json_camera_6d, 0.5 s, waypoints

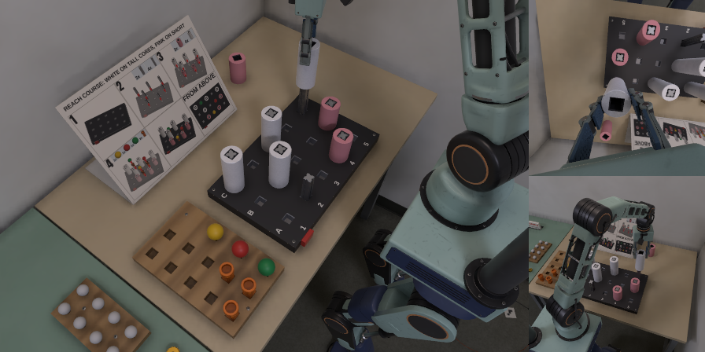R 108 -316 1040, 2 57 82, -25 80 -54, 50. Camera 929, 0 -57 -82
{"arm": {"position": [0.108, -0.316, 1.040], "rotation": [0.969, 0.196, -0.153, -0.248, 0.801, -0.545], "gripper": 0.050}}

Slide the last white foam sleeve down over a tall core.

{"arm": {"position": [0.109, -0.269, 1.107], "rotation": [0.969, 0.196, -0.152, -0.248, 0.801, -0.544], "gripper": 0.041}}
